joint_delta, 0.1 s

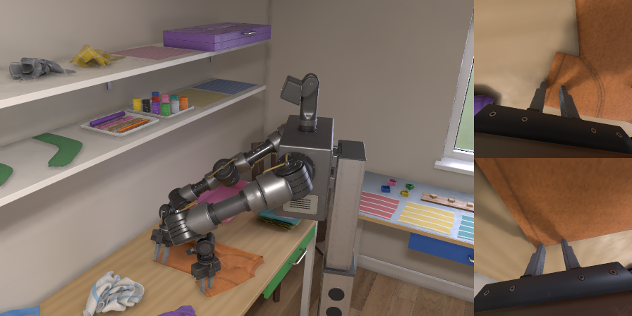R joints 62 -15 -134 13 -26 34 75, 635 23 17, 11 41 -91, -97 25 0, 31. L joints 67 20 -116 98 -59 -26 -53, 388 154 15, 0 0 -100, -64 -77 0, 25. Torso joints 846. Base. Camera -11 1496 1152, 19 -90 -38, -98 -21 2

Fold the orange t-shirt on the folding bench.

R493494459489531519542494 L497499499497502499498494 B500500500
